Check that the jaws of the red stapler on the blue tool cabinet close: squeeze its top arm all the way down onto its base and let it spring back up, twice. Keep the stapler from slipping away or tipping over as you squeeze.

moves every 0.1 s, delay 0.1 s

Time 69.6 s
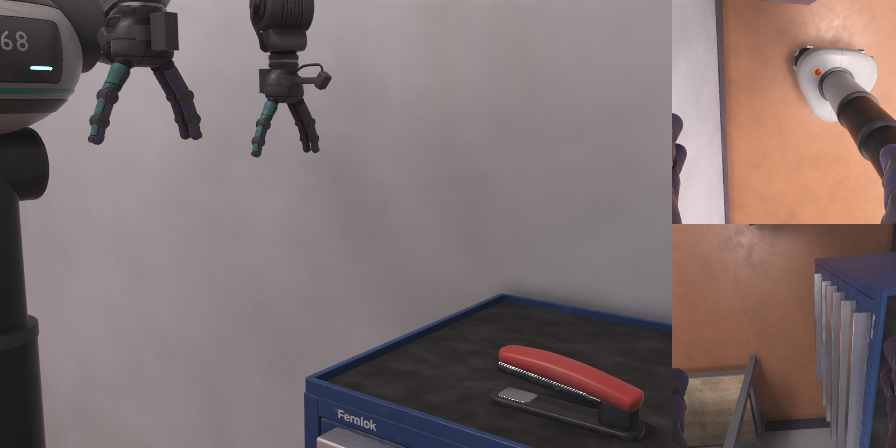C509 R454509411500600500564500577083t500450596i508549597m492549597e405441400 L480517480500600500436500423083t500550596i508451597m492451597e457433511

hold
R500501500 L500501500
R500506500e500506500 L500506500e500506500
R500512500e500513500 L500512500e499513500
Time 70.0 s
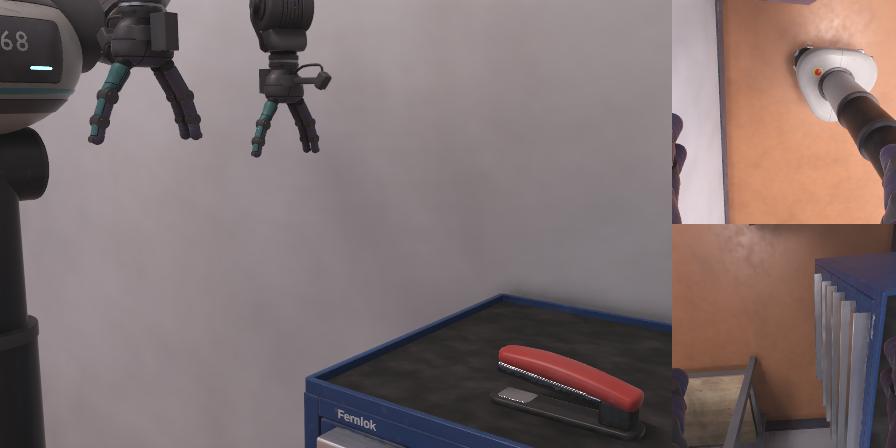C509 R454509411500600500564500577083t500450596i508549597m492549597e405441400 L480517480500600500436500423083t500550596i508451597m492451597e457433511

R499518500e499519500 L500518500e499519501
R499522500e500522500 L500522500e501522500
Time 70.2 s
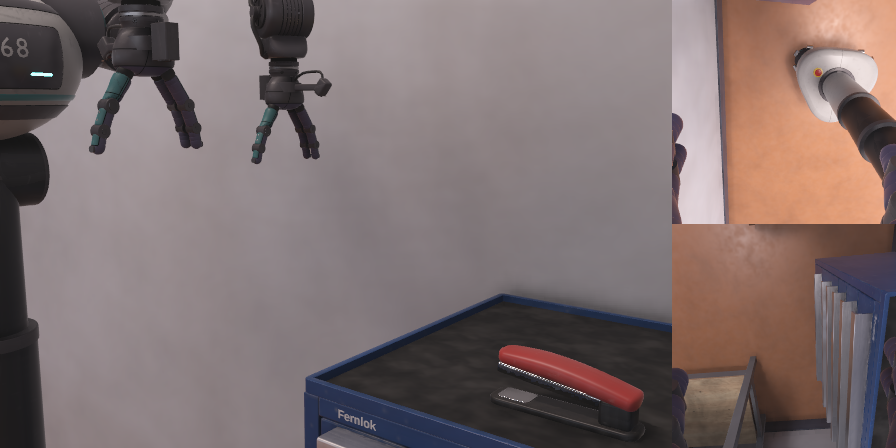C509 R454512411500600500564500577083t500450596i508549597m492549597e405444400 L480520480500600500436500423083t500550596i508451597m492451597e457436510

R500527500e502524500 L499527500e503523497
R500526500e502523500 L499526500e503522497
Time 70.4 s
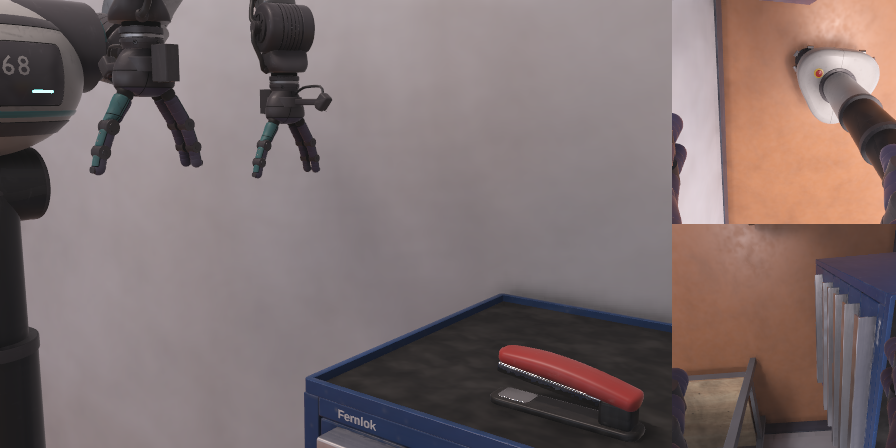C509 R454517411500600500564500577083t500450596i508549597m492549597e405449400 L480524480500600500436500423083t500550596i508451597m492451597e458440510

R500523500e501521500 L500522500e501521499
R499519500e500520500 L500519500e499520501
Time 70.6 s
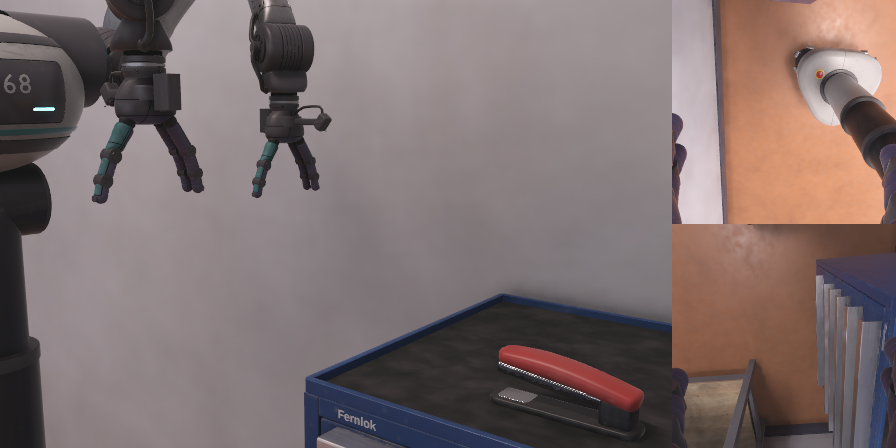C509 R454522411500600500564500577083t500450596i508549597m492549597e406454400 L480530480500600500436500423083t500550596i508451597m492451597e458445510

R499519500e499520500 L499519500e499521501
R500520500e500521500 L500520500e500521501
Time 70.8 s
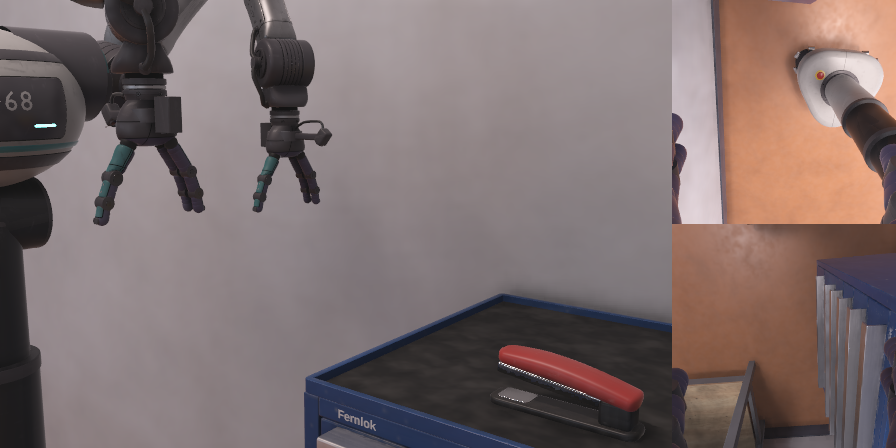C509 R454527411500600500564500577083t500450596i508549597m492549597e406458400 L480535480500600500436500423083t500550596i508451597m492451597e458450510

R500521500e500521500 L500521500e500521500
R500520500e500521500 L500521500e500521500
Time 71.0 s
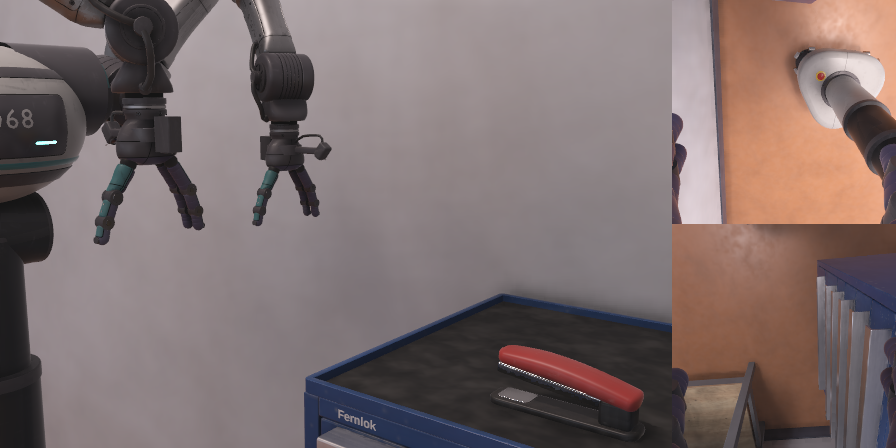C509 R454531411500600500564500577083t500450596i508549597m492549597e406463400 L480539480500600500436500423083t500550596i508451597m492451597e458454510

R500520500e500521500 L499520500e499521500
R500520500e500521500 L500520500e500521500
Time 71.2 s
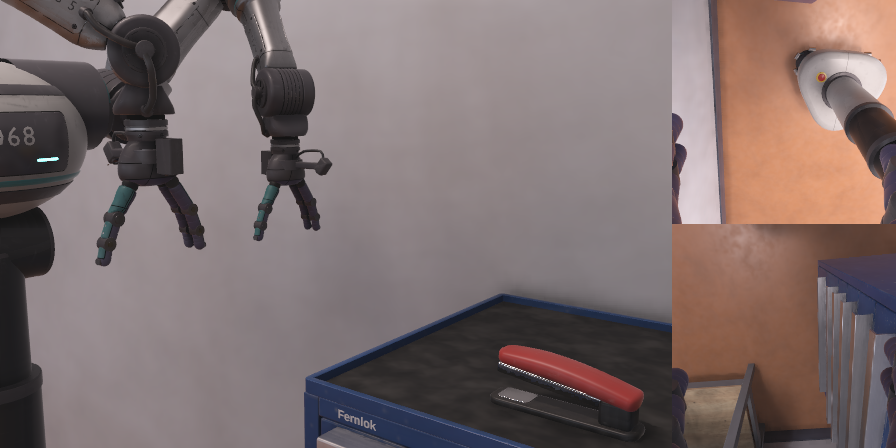C509 R454536411500600500564500577083t500450596i508549597m492549597e406467400 L480544480500600500436500423083t500550596i508451597m492451597e458459510

R499521500e500521500 L500521500e500521500
R500521500e500521500 L500521500e500521500
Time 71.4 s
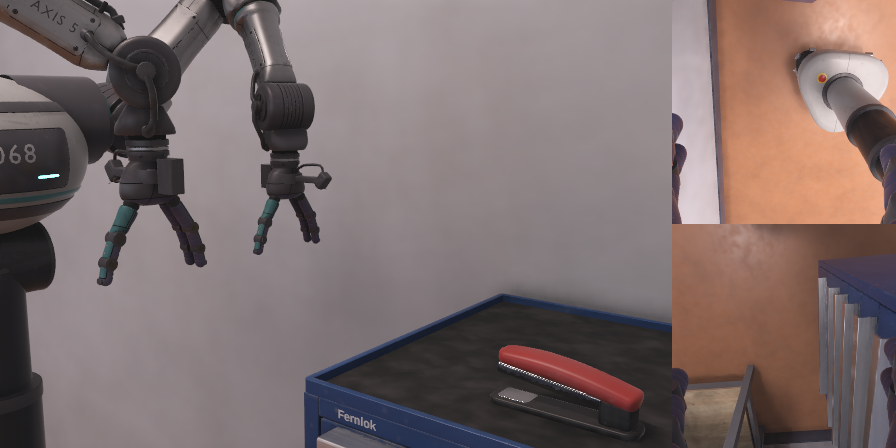C509 R454540411500600500564500577083t500450596i508549597m492549597e406472400 L480548480500600500436500423083t500550596i508451597m492451597e458463510

R500521500e500521500 L499521500e500521500
R500519500e499520500 L500519500e499520501
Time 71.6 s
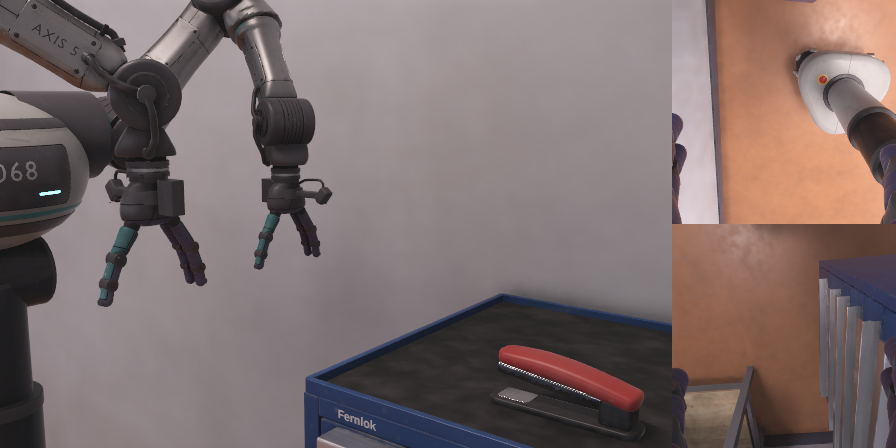C509 R454545411500600500564500577083t500450596i508549597m492549597e406477400 L480553480500600500436500423083t500550596i508451597m492451597e458468510

R499514500e498518500 L500514500e496519503
R499507500e498512500 L500508500e496512503
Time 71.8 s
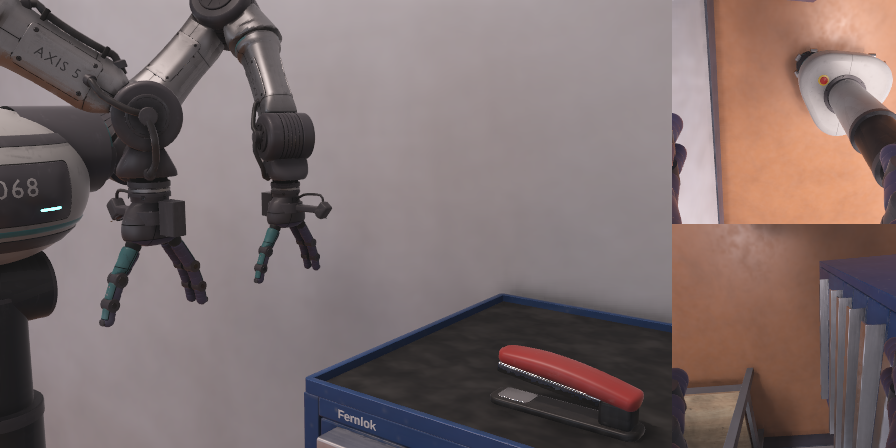C509 R454549411500600500564500577083t500450596i508549597m492549597e406481400 L480557480500600500436500423083t500550596i508451597m492451597e458472510

hold
hold
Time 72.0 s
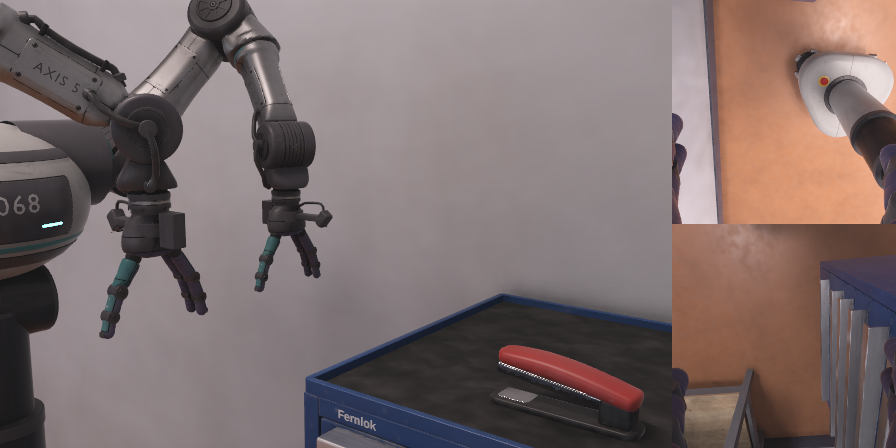C509 R454551411500600500564500577083t500450596i508549597m492549597e405484400 L480559480500600500436500423083t500550596i508451597m492451597e457475511

hold
R500501501
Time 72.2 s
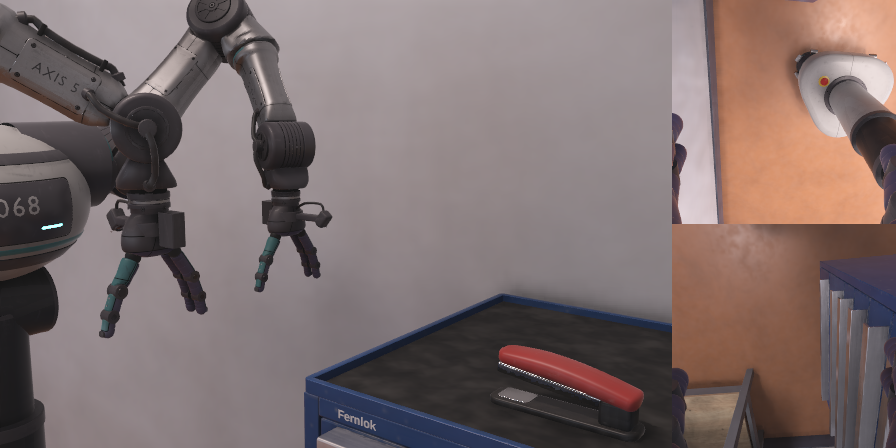C509 R454551411500600500564500577083t500450596i508549597m492549597e405484400 L480559480500600500436500423083t500550596i508451597m492451597e457475511

hold
Lt500497500i500503500m500503500
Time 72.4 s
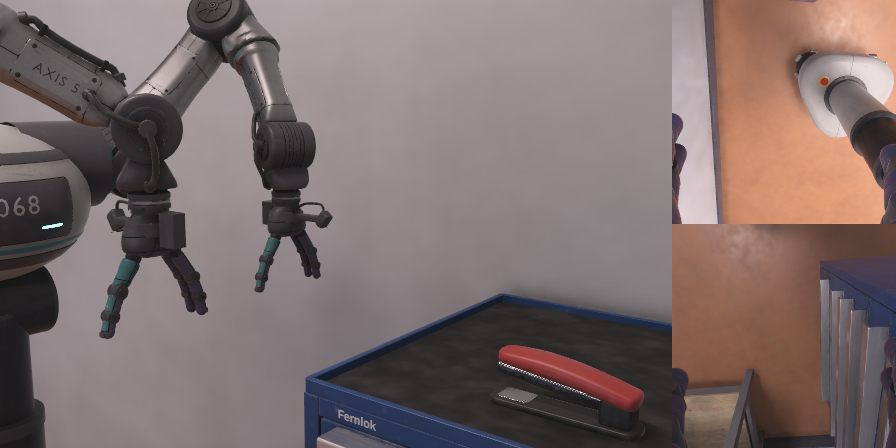C509 R454551411500600500564500577083t500450596i508549597m492549597e405484400 L480559480500600500436500423083t500550596i508451597m492451597e457475511

L501500499t500495500i500505500m500505500
L503499497499501498500t500495500i500505500m500505500
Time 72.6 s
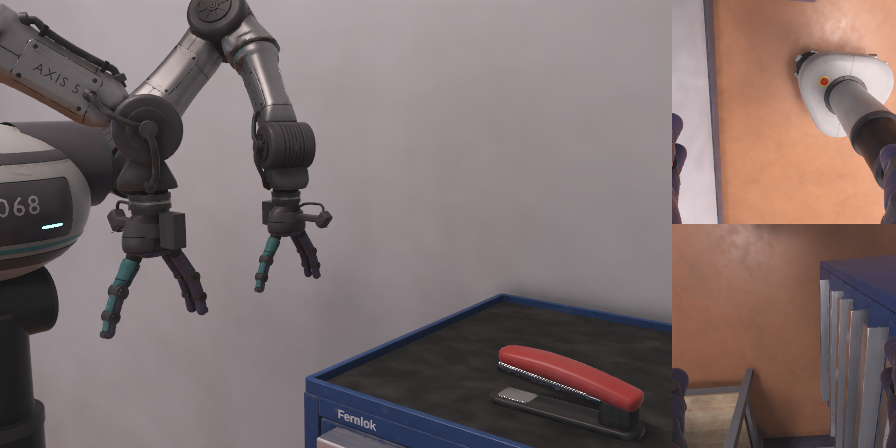C509 R454551411500600500564500577083t500450596i508549597m492549597e405484400 L480559480500600500436500423083t500550596i508451597m492451597e457475511

L505499495499502497500t500496500i500504500m500504500
L508499492499502497500t500496500i500504500m500504500
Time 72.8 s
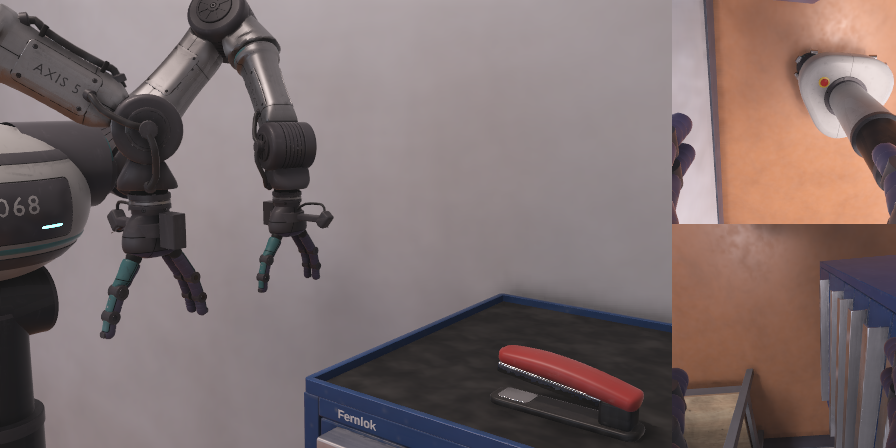C509 R454551411500600500564500577083t500450596i508549597m492549597e405484400 L481559480501600499436500423079t500546596i508455597m492455597e457475510

L510500490498503496500t500496500i500504500m500504500
L512500488498504495500i500504500m500504500
